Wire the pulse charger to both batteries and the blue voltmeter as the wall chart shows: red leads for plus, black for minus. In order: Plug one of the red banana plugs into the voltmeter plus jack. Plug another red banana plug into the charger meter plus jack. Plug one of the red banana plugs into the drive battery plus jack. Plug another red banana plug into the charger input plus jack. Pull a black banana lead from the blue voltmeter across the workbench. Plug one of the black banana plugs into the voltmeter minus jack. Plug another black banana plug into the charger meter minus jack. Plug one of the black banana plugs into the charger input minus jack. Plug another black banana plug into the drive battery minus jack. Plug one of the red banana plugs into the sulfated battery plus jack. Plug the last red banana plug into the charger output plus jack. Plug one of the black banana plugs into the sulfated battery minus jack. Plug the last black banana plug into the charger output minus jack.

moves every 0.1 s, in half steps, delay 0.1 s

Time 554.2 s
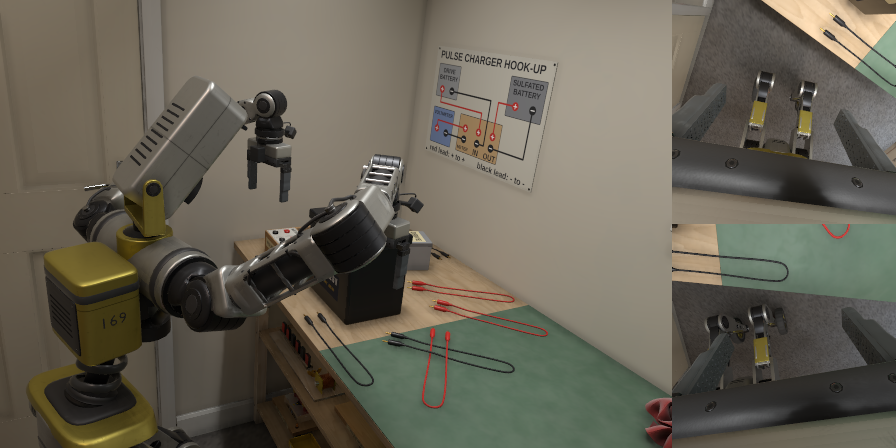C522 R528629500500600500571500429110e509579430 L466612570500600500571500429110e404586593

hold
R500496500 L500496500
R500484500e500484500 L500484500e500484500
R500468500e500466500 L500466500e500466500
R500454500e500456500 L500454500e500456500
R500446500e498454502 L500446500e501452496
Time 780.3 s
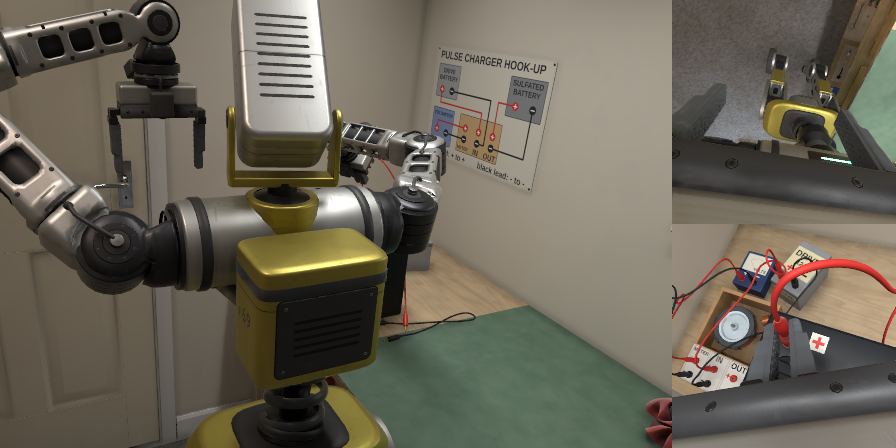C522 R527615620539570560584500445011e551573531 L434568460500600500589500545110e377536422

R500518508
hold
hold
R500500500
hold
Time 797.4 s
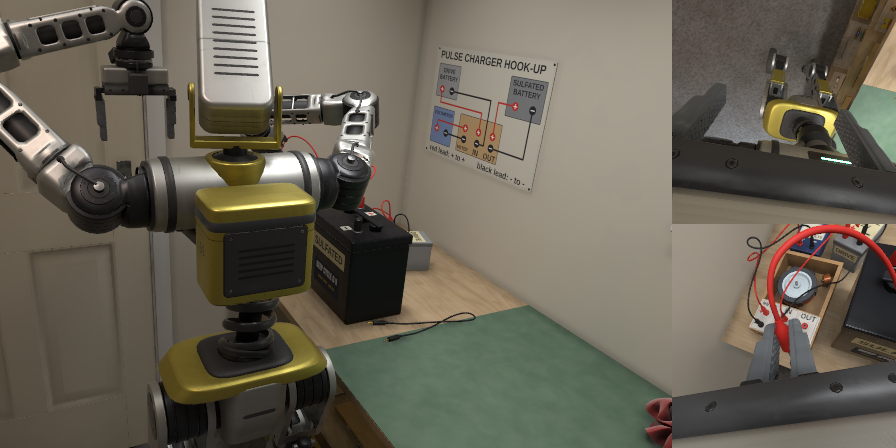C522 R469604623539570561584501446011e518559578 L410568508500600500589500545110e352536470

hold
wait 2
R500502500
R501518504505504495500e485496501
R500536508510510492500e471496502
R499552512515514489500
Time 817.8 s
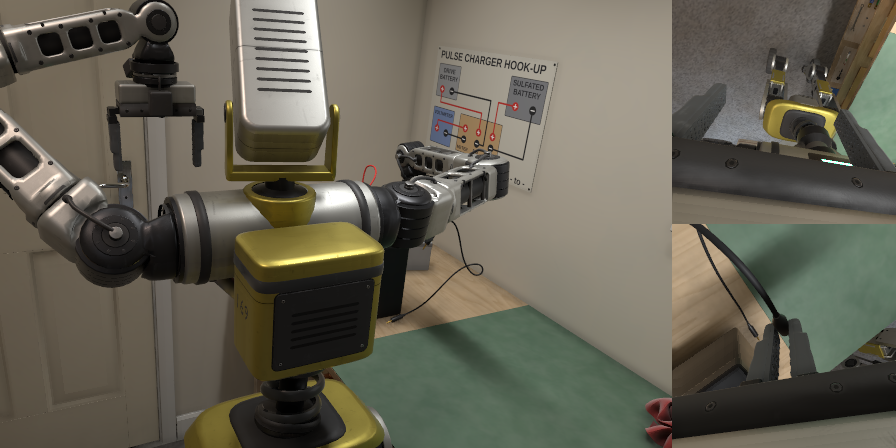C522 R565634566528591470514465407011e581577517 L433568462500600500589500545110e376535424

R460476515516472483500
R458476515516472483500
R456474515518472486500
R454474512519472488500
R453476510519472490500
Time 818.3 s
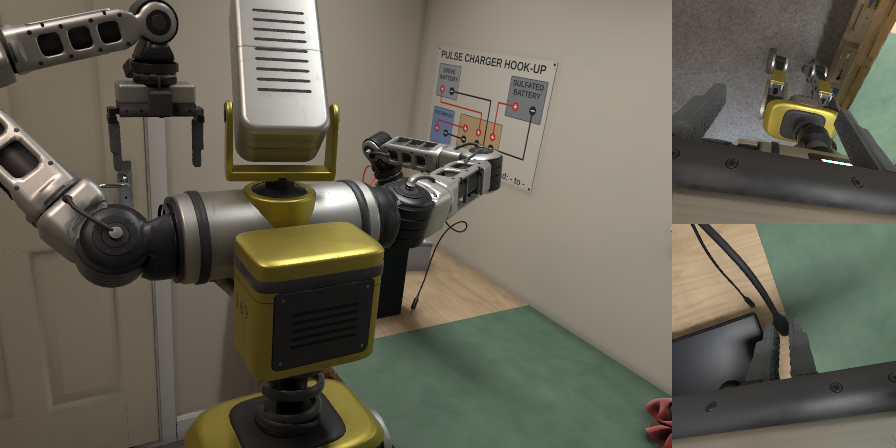C522 R554627570546588495534477409011e578575520 L433568462500600500589500545110e376535424

R453476510519470490500
R451476509519470488500
R448474505519470490500
R449474501520472492500
R447474498520472494500e488484506
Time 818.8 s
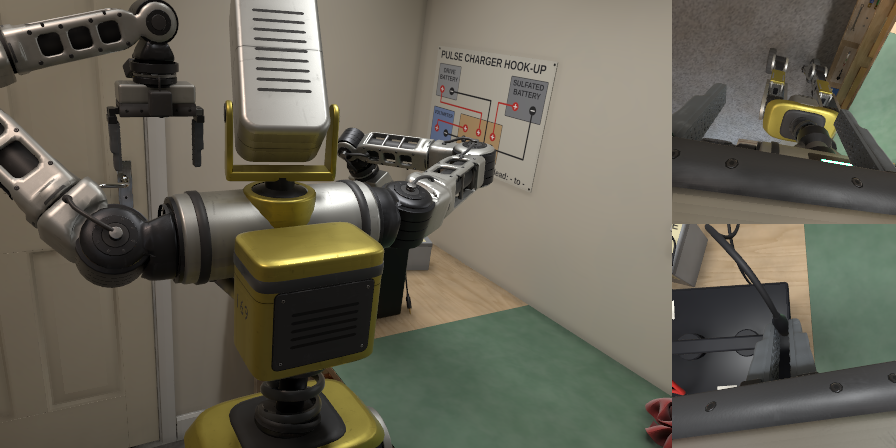C522 R539619572552581528558490420011e574572522 L433568462500600500589500545110e376535424

R446474496520470494500
R446474494520470494500
R447476490520470494500
R457480492515476495500
R469486493511484498500
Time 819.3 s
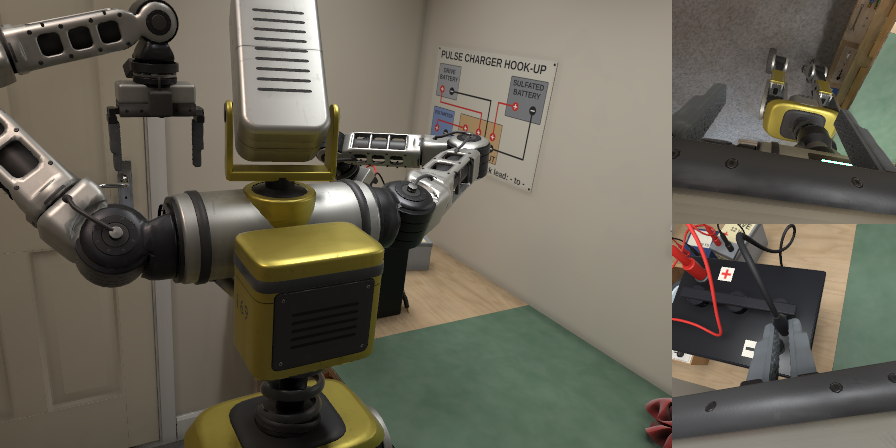C522 R525613570545571554577499437011e571569524 L433568462500600500589500545110e375535424

R484494496
R496498499502498498500
hold
hold
hold
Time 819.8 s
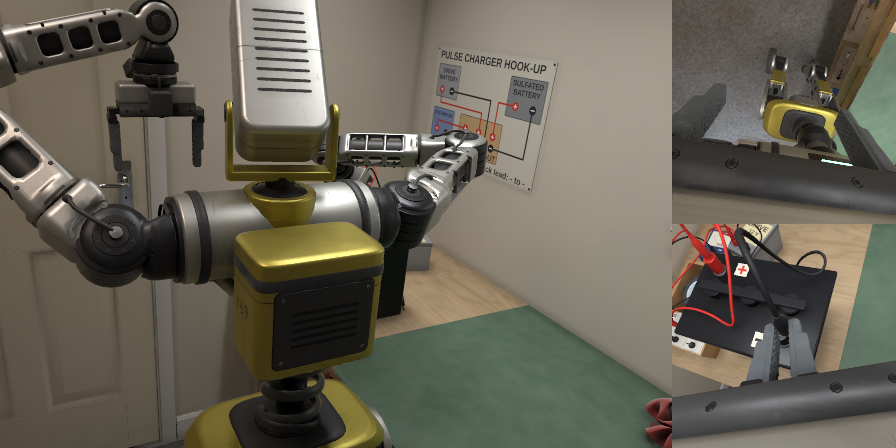C522 R523612570544569557580500439011e570569524 L433568462500600500589500545110e375535424

hold
hold
hold
hold
hold
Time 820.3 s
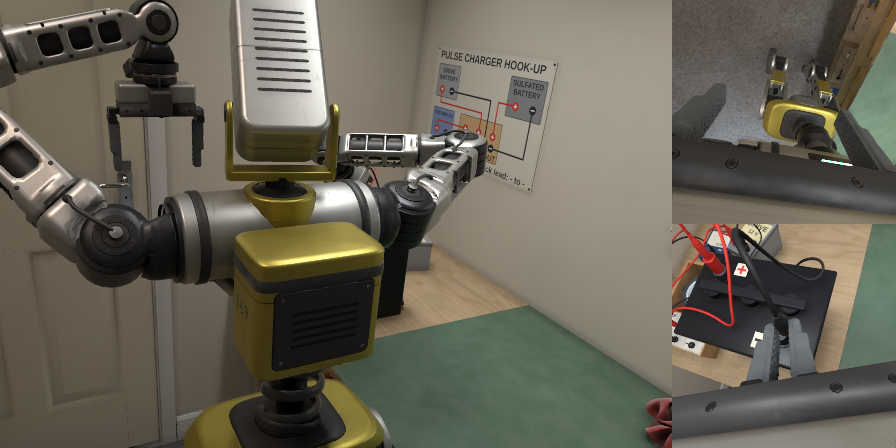C522 R523612570544569557580500439011e570569524 L433568462500600500589500545110e375535424

hold
hold
hold
R499506506
R497512512
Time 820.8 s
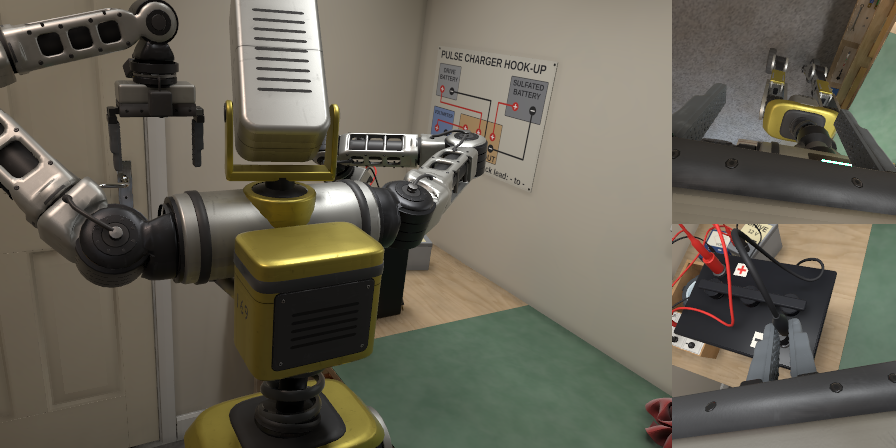C522 R523612570544569557579500439011e570569524 L433568462500600500589500545110e375535424

R496516516
R496518516
R497520514
R498520510
hold
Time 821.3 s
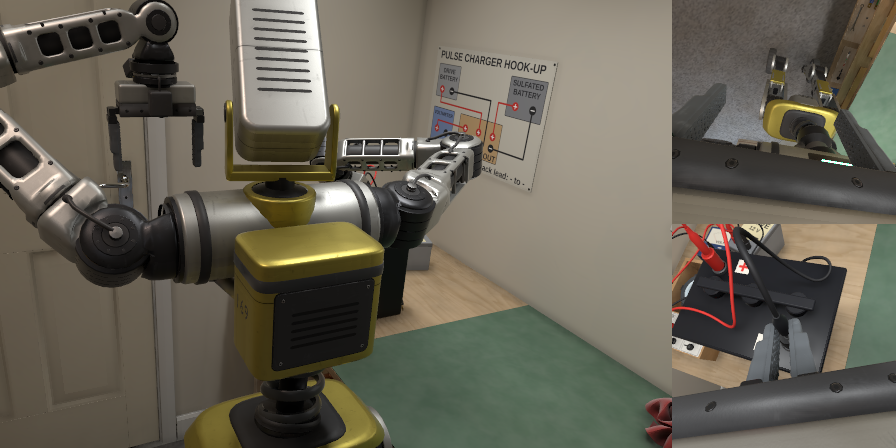C522 R523617574544569557579500439011e569570526 L433568462500600500589500545110e375535424

hold
hold
R500500500
hold
hold
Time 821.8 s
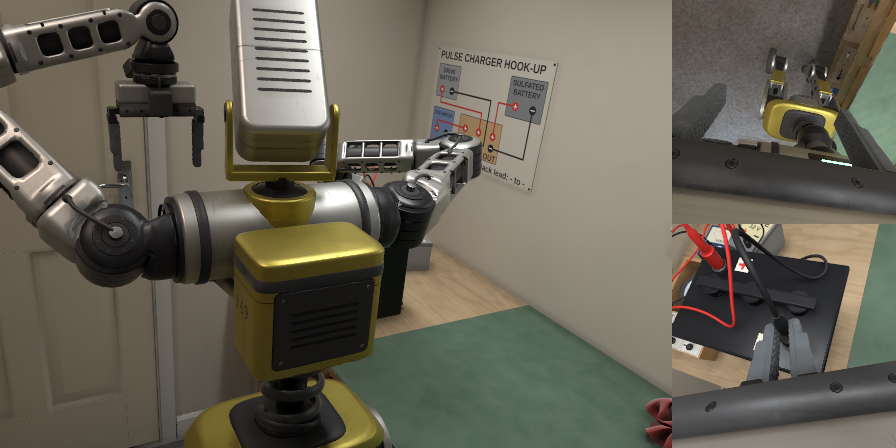C522 R523618574544569557579500439011e568571526 L433568462500600500589500545110e375535424

R500502500
R500504498
R500506498
R500506500
R500508500
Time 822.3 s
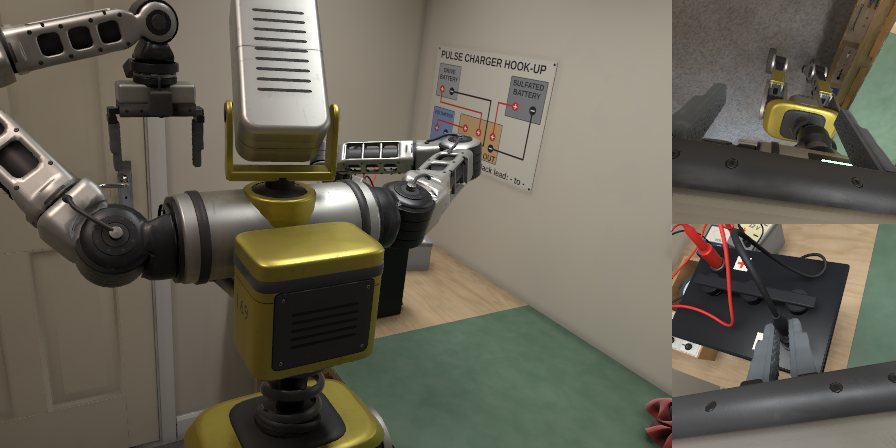C522 R523619574544569557580500439011e568571526 L433568462500600500589500545110e375535424

R498508500
R498506500
hold
hold
R500506500
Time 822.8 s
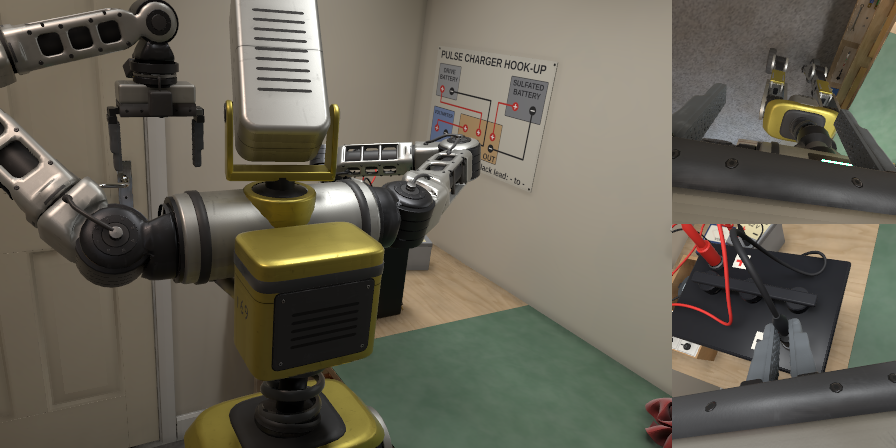C522 R523620574544569558579500439011e568571526 L433568462500600500589500545110e375535424

R500514498
R500518498
R500520498
R500522500
R500524500
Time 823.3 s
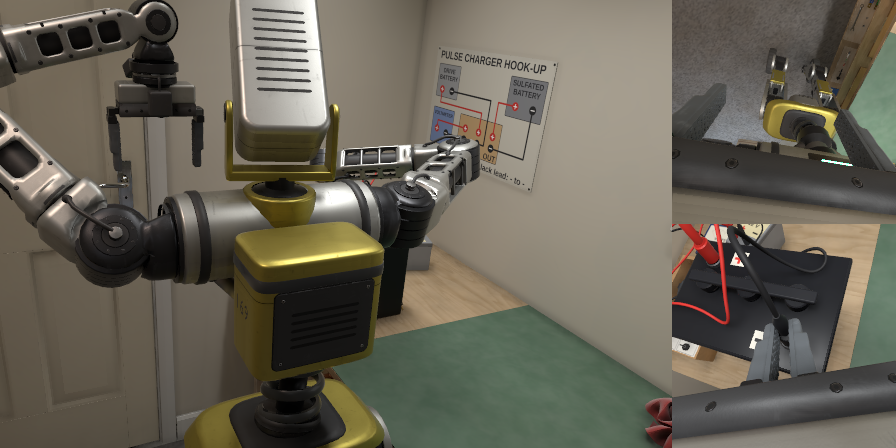C522 R523622574544568558579501439011e568572526 L433568462500600500589500545110e375535424

R500520500
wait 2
R500512500
R500506500
R500498500
R500494500
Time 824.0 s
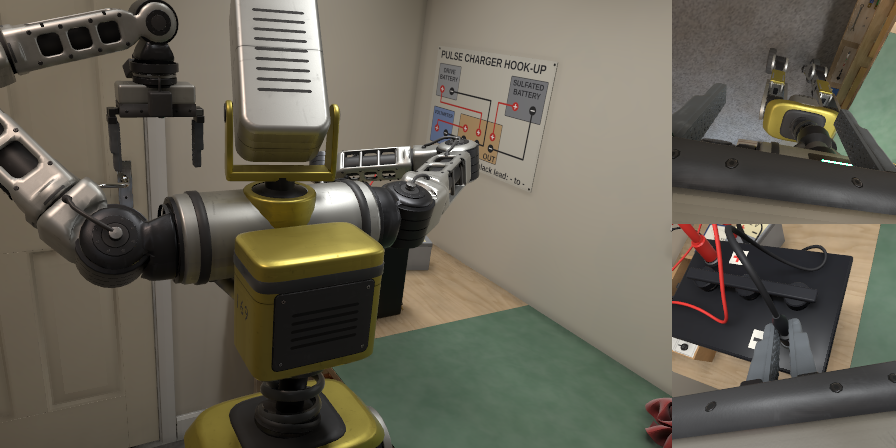C522 R523623574544568558579501439011e568573527 L433568462500600500589500545110e375535424

R500492500
hold
hold
R500492500502500500514
R500492500502500500511
